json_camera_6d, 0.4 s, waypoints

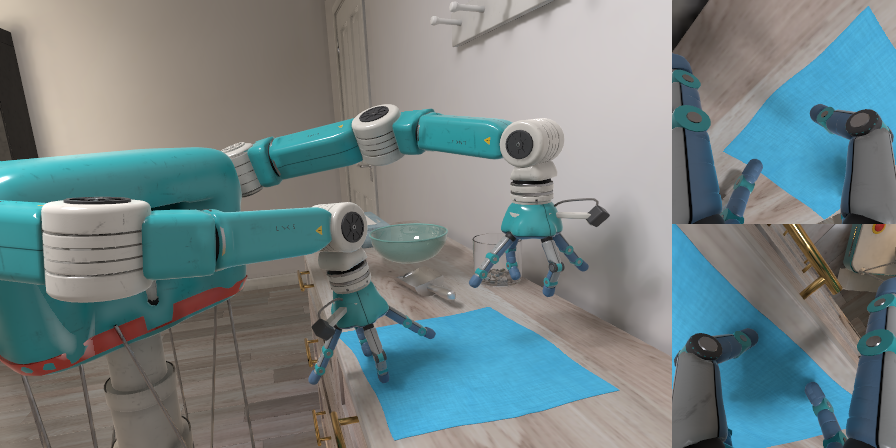R 58 204 662, 28 93 23, -21 -18 96, 64, tips 0 -39 123, 93 0 111, 0 39 123, -93 0 111. L 305 88 697, 9 97 21, 21 19 -96, 65, tips 0 39 123, 93 0 111, 0 -39 123, -96 0 108. Camera 1215, -9 -98 -20
{"right": {"position": [0.058, 0.204, 0.662], "rotation": [-0.937, 0.317, -0.147, -0.211, -0.179, 0.961], "gripper": 0.064, "thumb": [0.000, -0.039, 0.123], "index": [0.093, 0.000, 0.111], "middle": [0.000, 0.039, 0.123], "ring": [-0.093, 0.000, 0.111]}, "left": {"position": [0.305, 0.088, 0.697], "rotation": [0.974, -0.126, 0.190, 0.212, 0.186, -0.959], "gripper": 0.065, "thumb": [0.000, 0.039, 0.123], "index": [0.093, 0.000, 0.111], "middle": [0.000, -0.039, 0.123], "ring": [-0.096, 0.000, 0.108]}}

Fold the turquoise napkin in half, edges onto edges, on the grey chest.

{"right": {"position": [0.060, 0.210, 0.664], "rotation": [-0.937, 0.317, -0.146, -0.211, -0.179, 0.961], "gripper": 0.064, "thumb": [0.000, -0.039, 0.123], "index": [0.096, 0.000, 0.108], "middle": [0.000, 0.039, 0.123], "ring": [-0.096, 0.000, 0.108]}, "left": {"position": [0.305, 0.088, 0.697], "rotation": [0.974, -0.126, 0.190, 0.212, 0.186, -0.959], "gripper": 0.065, "thumb": [0.000, 0.039, 0.123], "index": [0.096, 0.000, 0.108], "middle": [0.000, -0.040, 0.123], "ring": [-0.096, 0.000, 0.108]}}
